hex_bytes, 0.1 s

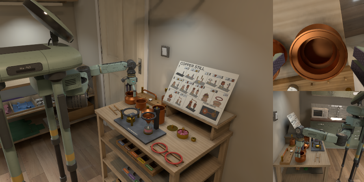R -43 636 1499, 0 100 0, -39 0 92, 120. Base. Camera 715, 0 38 93, 100 0 0

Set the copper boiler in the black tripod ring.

7FF80080D800800800000800800800
